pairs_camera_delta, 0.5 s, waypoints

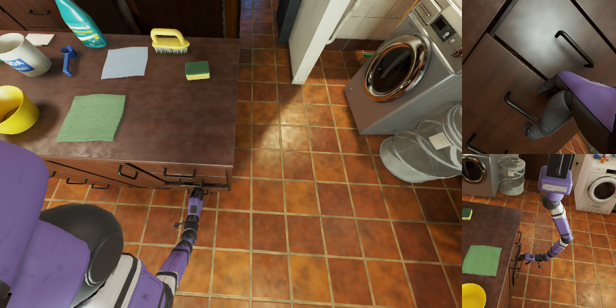R -207 250 922, 3 -23 97, 5 -97 -23, 69, tips 15 5 122, 21 90 123, 4 90 123, -13 90 120, -28 90 104. Base. Camera 1075, 0 -36 -93

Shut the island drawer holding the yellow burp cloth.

position x=+1 y=-10 z=+4 rotation rx=+0.0 ry=+0.0 rz=+0.1 grip=+1 thumb thumb_x=+0 thumb_y=+0 thumb_z=+0 index index_x=+1 index_y=+3 index_z=+0 ring ring_x=+0 ring_y=+0 ring_z=+0 little little_x=+0 little_y=+0 little_z=+0 | base forward=+0 left=+0 turn_left=+0.0
